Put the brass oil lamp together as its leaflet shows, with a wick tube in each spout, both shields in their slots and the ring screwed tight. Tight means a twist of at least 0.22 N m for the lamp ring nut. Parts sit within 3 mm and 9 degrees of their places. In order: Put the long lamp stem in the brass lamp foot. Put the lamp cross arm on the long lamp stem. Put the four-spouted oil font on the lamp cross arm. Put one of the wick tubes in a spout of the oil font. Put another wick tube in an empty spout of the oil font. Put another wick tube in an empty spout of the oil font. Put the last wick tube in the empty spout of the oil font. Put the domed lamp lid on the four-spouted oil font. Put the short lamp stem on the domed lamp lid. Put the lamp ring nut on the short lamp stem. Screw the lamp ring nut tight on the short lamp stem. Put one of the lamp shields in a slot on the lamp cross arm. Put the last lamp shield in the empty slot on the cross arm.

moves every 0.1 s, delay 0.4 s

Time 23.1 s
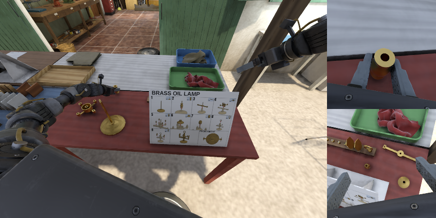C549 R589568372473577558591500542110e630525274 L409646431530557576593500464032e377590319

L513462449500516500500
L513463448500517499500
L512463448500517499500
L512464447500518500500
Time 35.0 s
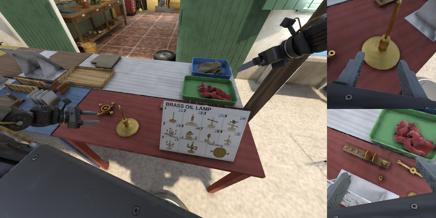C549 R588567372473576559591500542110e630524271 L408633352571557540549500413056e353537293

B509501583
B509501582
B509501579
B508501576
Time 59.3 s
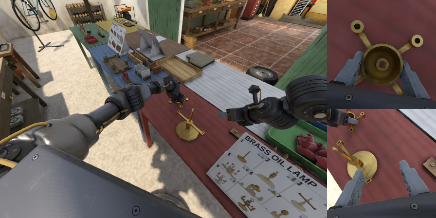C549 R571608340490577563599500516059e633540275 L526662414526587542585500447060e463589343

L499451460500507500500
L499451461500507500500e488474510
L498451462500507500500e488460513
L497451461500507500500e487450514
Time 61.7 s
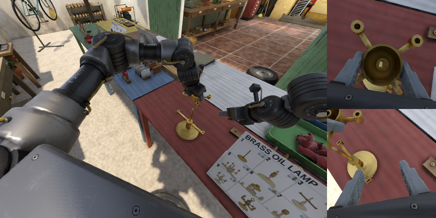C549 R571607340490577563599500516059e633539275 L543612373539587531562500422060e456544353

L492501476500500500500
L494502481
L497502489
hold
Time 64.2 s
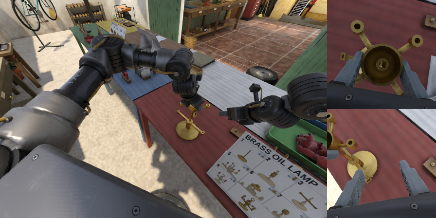C549 R571607340490577563599500516059e633539275 L539615359539586532563501422060e454546353

L501500500
L500500499
L499502499499500500500
L499503499
L499505499
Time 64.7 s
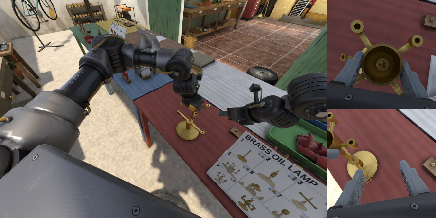C549 R571607341490577563599500516059e633539275 L539615360539586532562501422060e454546353

L499507499
L500499500500500500500
L499499499
hold
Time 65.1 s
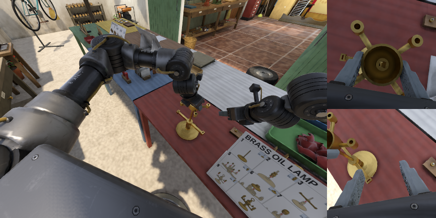C549 R571607341490577563599500516059e633539275 L539615360539586532562500422060e454546353

hold
L500499499500500500500
hold
hold
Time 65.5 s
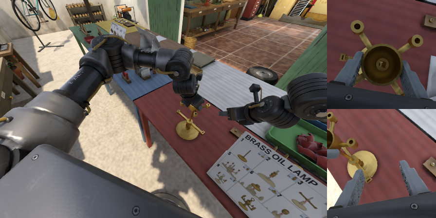C549 R571607340490577563599500516059e633539275 L539615359539586532562501422060e454546353

L502499500499500501500
L503500500
L502500501
L499500501
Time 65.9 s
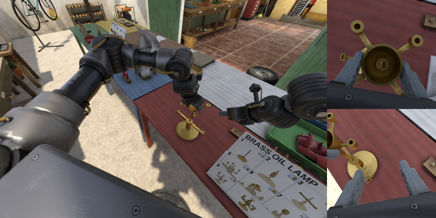C549 R571607340490577563599500516059e633539275 L539615359539586532562501422060e454546353

L497500501
L496500501
L496500499
L498500497
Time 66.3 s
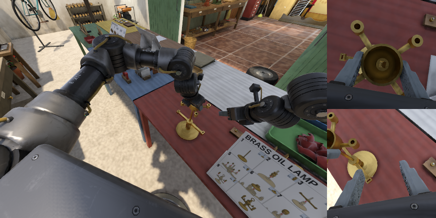C549 R571607341490577563599500516059e633539275 L540615360538587531562501422060e455546353

L501498496
L502498495
L503498496
L504498497
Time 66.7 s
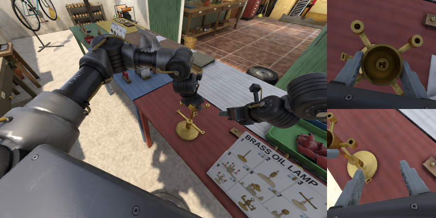C549 R571607340490577563599500516059e633539275 L538615360538587531562500422060e454546353

L504498498
L504497500
L502497500
L500497500
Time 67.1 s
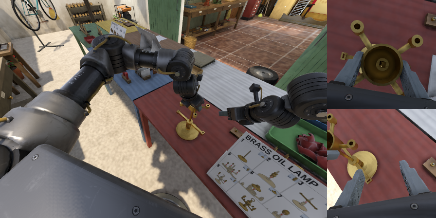C549 R571607340490577563599500516059e633539275 L539616359538587532563502422060e455546353

L500499499
L500501498
L500503497
L501504497
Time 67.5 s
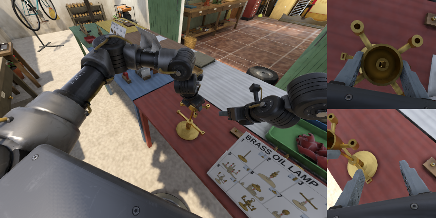C549 R571607340490577563599500516059e633539275 L539616360537587531562501422060e456546353

L501504498
L501503498
L501503497
L501504497
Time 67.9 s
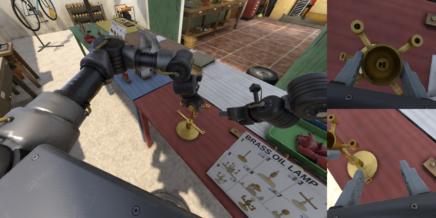C549 R571607340490577563599500516059e633539275 L539617359538587531562501422060e455547353

L501505497
L501504497
L501503497
L501503497
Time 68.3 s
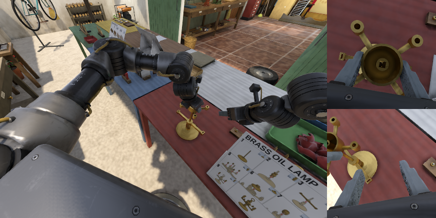C549 R571607340490577563599500516059e633539275 L539619359538587532562501422060e455548353

hold
hold
hold
L501508497
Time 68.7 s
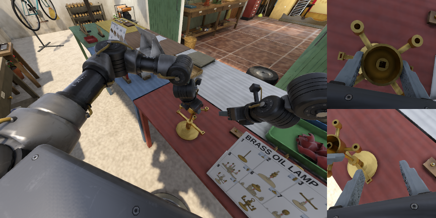C549 R571607340490577563599500516059e633539275 L539621359538587532562501422060e455550353

L501519498
L501530497
L501532497
L501531496
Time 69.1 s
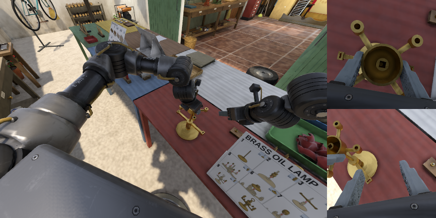C549 R571607340490577563599500516059e633539275 L539622359538587532562501422060e455551353

L501526497
L501520497
L501515497
L501511497
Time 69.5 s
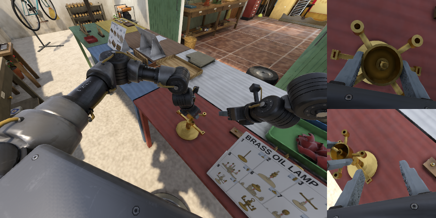C549 R571607340490577563599500516059e633539274 L539634359538587531563501422060e455558353

L501508497
hold
L502502497500500500524
hold
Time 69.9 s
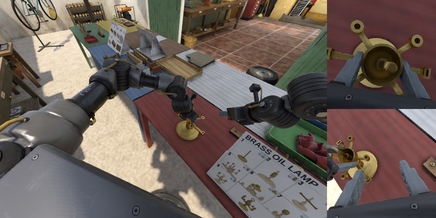C549 R571607340490577563599500516059e633539275 L539642359538587531563501422060e454565352

hold
hold
hold
hold
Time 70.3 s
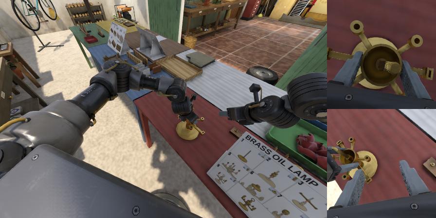C549 R571607340490577563599500516059e634539275 L539644359539587531563500422069e454567352

hold
hold
hold
L496490496
